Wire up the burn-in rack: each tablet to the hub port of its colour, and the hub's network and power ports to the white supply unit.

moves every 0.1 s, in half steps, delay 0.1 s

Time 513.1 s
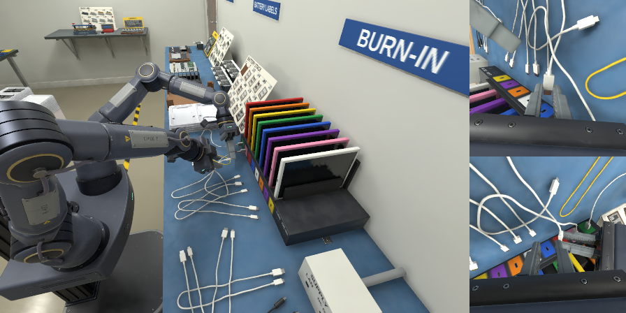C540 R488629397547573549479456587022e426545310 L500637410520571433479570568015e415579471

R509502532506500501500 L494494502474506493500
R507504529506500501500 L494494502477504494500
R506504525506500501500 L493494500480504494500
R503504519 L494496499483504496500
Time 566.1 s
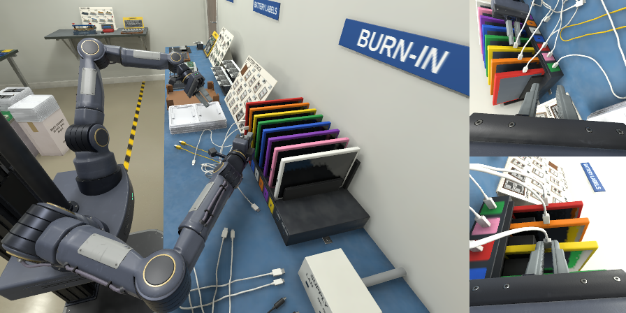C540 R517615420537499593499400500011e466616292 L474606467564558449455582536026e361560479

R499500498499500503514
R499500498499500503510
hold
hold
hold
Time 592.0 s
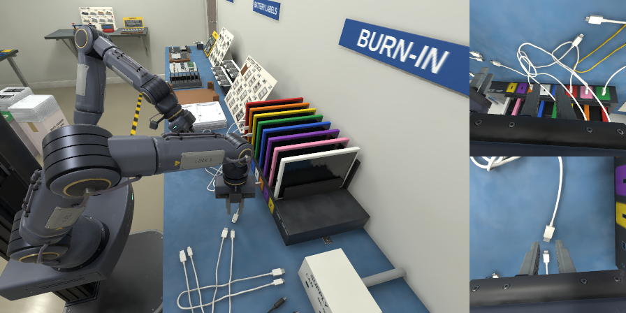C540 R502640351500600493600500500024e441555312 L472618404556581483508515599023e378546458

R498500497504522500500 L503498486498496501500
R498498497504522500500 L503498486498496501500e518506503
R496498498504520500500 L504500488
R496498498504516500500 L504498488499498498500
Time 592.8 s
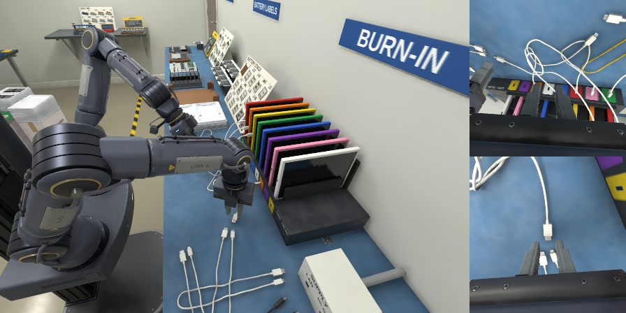C540 R501641349500600499596500472024e439553311 L474618399557581484503517598023e384546457

R499498498502504499500 L499498498
hold
hold
hold
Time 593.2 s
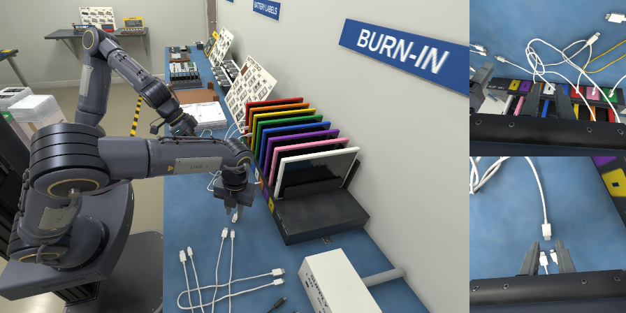C540 R502641349500600500595500468024e439553311 L474617399557581484503517598023e384546456

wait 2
R497498502
L497500502
hold
L498498501
hold
R500502500
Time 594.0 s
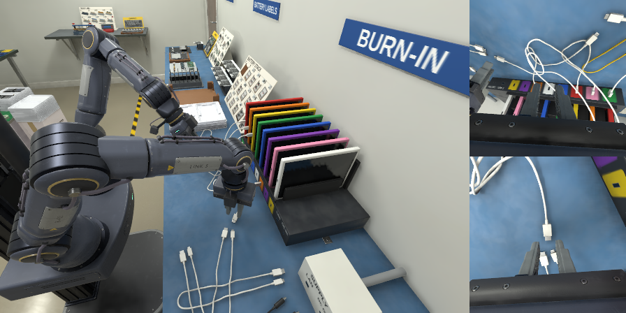C540 R501641350500600500595500468024e439553311 L474617399557581484503517598023e384546457

R497514499
R497528499
R499534498e518516498
R502534499
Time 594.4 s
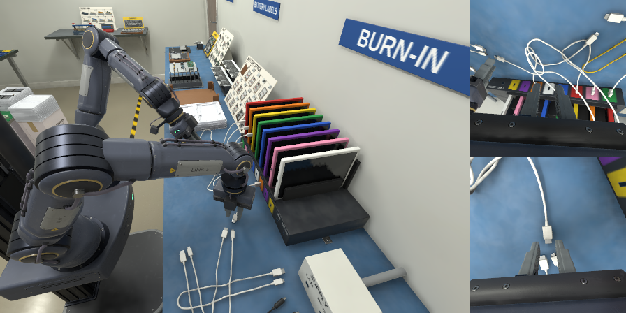C540 R501645349500600500595500468024e440554311 L474617399557581484503517598023e384546457

R500528500500502500500
R497518499
R497510499500500500500
R497506499
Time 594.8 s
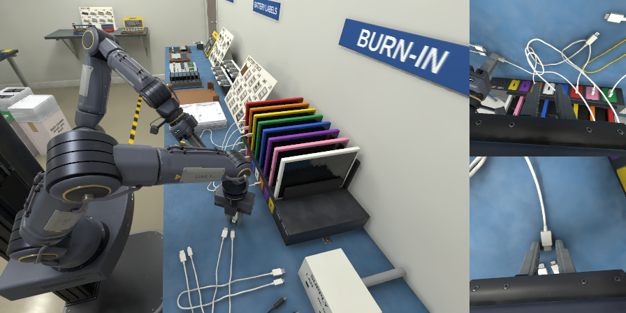C540 R502650349500600500595500468024e442556311 L474617399557581484503517598023e384547457

hold
hold
R500500500500500500497
hold
hold
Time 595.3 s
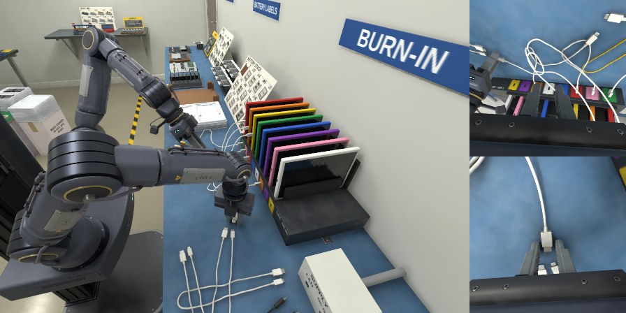C540 R502651349500600500595500468024e443557311 L474617399557581484503517598023e384547457

R497498499
hold
hold
hold
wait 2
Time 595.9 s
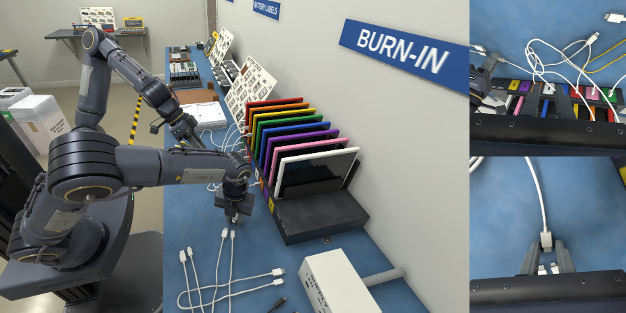C540 R502651349500600500595500468024e443557311 L474617399557581484503517598023e384547457

R497498499500500500497
hold
R498498501500500500497
hold
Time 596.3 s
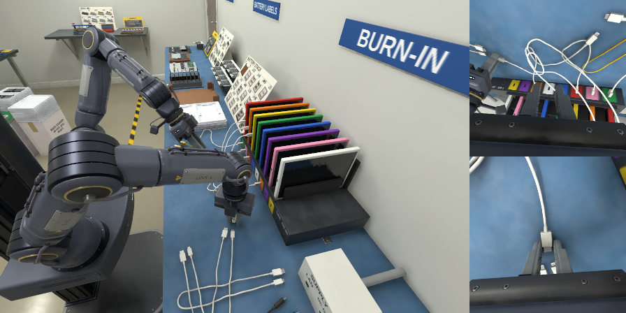C540 R502651349500600500595500468018e443557311 L474617399557581484503517598023e384547457

R500498500500500500497
R499498498
hold
hold
hold
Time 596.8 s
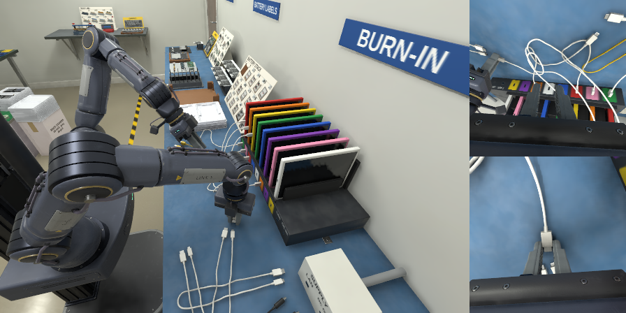C540 R502651349500600500595500468015e443557311 L474617399557581484503517598023e384547457

R497494499500498500500
R497488499500496500500
R497482499499494498500
R496478500499492498500
R497478499500490500500
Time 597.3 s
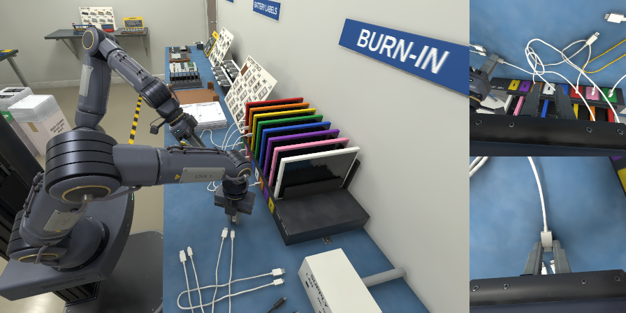C540 R502649349500600499595500470015e442556311 L474617399557581484503517598023e384547457

R499480498500490500500
R500484500500488500500
R501488502500486500500
R501490502501486497500
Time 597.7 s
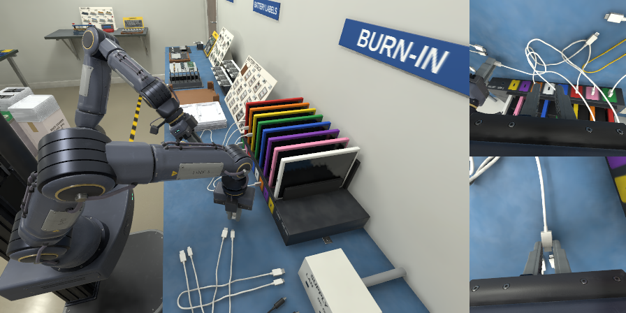C540 R501645349500600499598500478015e441555310 L474617399557581484503517598023e384547457

R498490501501484497500
R497490499500480496500
R502490499500480496500
R503490501500480496500
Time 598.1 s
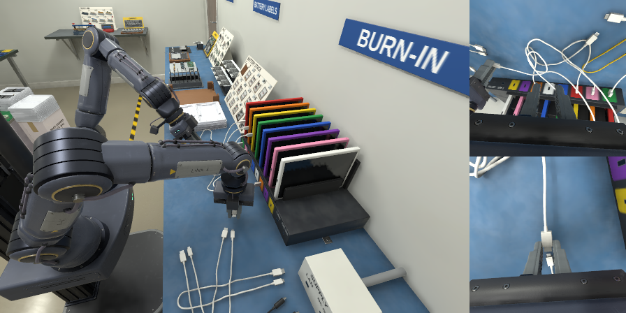C540 R502643349502600499600498491015e440554309 L474617399557581484503517598023e384547457

R501490502500476493500
R501492502500474493500
R503492501500476493500
R503492501502474492500
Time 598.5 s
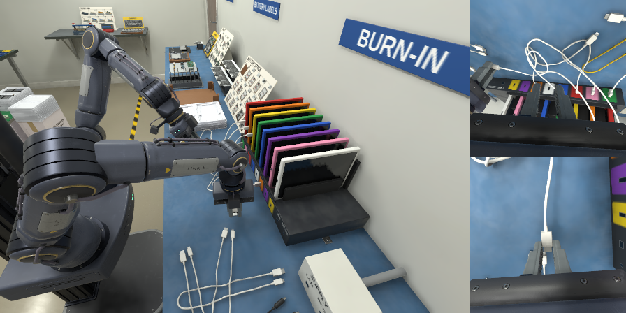C540 R502642350507600500599493508015e438553308 L474617399557581484503517598023e384547457

R501492502502472492500
R501492502502472492500
R504494502503472491500
R504494502503472491500
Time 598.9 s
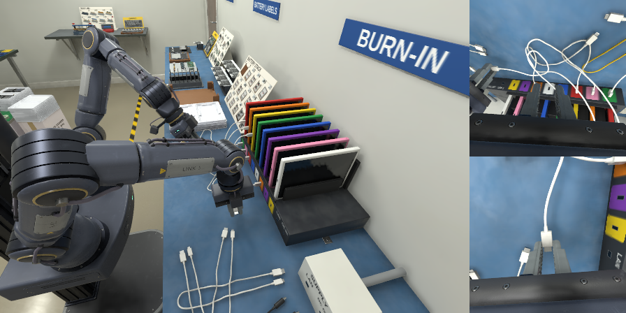C540 R503640350513599504594486530015e436552305 L474617399557581484503517598023e384547457

R503494501503472491500e496502479
R503494501505470490500
R503494501506470491500 L498498497
R502494503506472491500 L500500493498498501500
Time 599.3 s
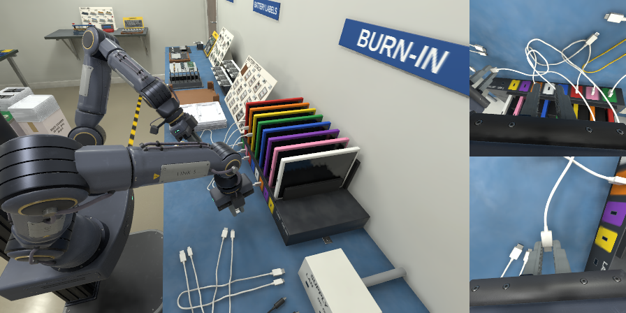C540 R504639350519598510584479549015e435552301 L474617399557581484503517598023e384547456

R502494503506472491500 L503500491
R504494502506472491500 L507500486497498499500
R504494502509474492500 L510500479494496499500
R503496501509474492500 L512500474494496499500
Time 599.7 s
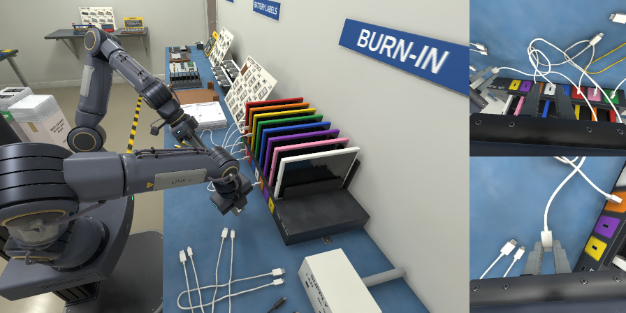C540 R505638351521596518573472563015e434552298 L475618397557581484501518598023e386547456

R503496501509474492500 L514502470494496499500
R502494503509474492500 L516502466493494500500
R502494503509476492500 L517500463493494500500
R502496503510476494500 L518502462493494500500
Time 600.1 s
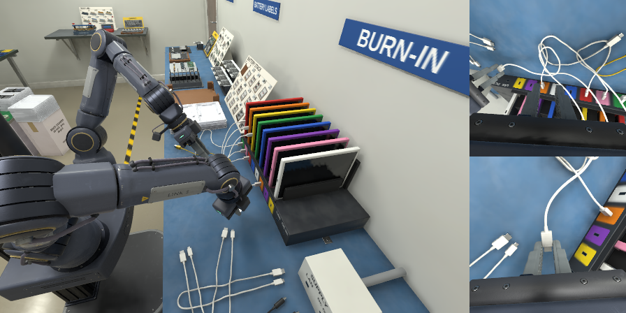C540 R506638351523593529557463573015e433554293 L479618390557580482498523597023e392548454

R504496502512474492500 L519504459492494498500
R505496504515472493500 L522504457490492499500
R505496504517472494500 L521502458490492499500e540512481
R505496504519472493500 L523502459492494498500
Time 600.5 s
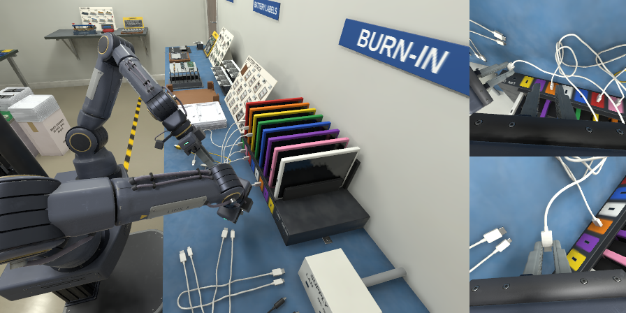C540 R507637352521589541540454579015e434557287 L484619381558579481493529595023e400550449

R503496505521472491500e517544456 L523502459492494498500
R505494504522470493500 L525502460492494498500
R506496501523470495500 L524504463492494498500
R504496507523472495500 L523504466492494498500
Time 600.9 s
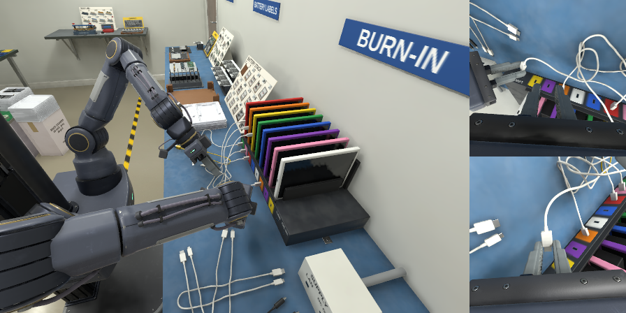C540 R509636353514580558520440578015e437566278 L489620372560577479488535593023e408552444

R504496507522472498500 L520504468492494498500
R506496506522472498500 L519506471492494498500
R507496503523474499500 L519508474492496498500
R505496504522476500500 L520512475493496497500
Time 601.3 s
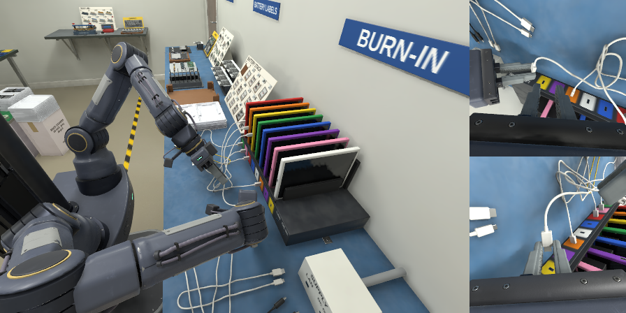C540 R510636353502569572502428569015e443578272 L494622365562575477484541590023e413554439

R503498505520478501500 L522518474493494497500
R503498505516480502500 L523522473492494498500
R503498505514482503500 L523524476492496498500e529522482
R503498505513486501500 L520522480493496497500
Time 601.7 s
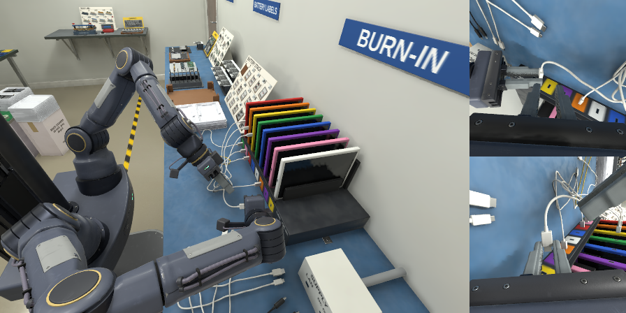C540 R512636354489558581492418557015e449589272 L500626359563573475481546587023e418557434

R500498504510488501500 L519520481493496497500
R499496503507492500500 L513514487
R499498503504496502500 L506510491497498499500
R497498502501498502500
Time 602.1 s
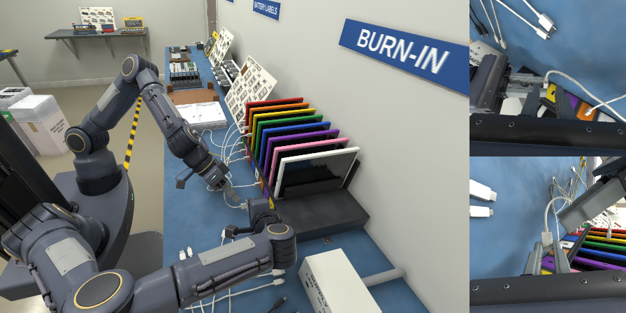C540 R513635354481551584488414549015e453596274 L504631355565571474480550584023e423561429

hold
hold
R498498501
hold
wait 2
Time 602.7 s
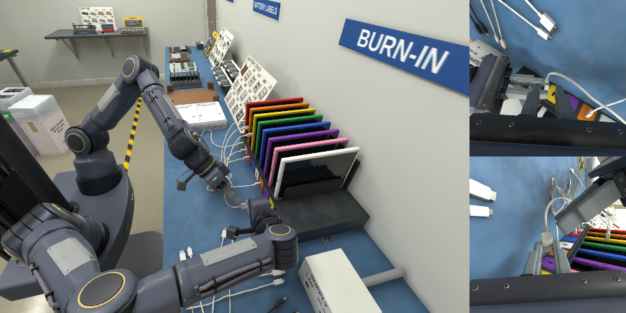C540 R513635354480550584489414549015e453596274 L504631354565571474479550584023e423561429

hold
L499498503
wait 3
L498500501
L502502499
L505506497499502498500
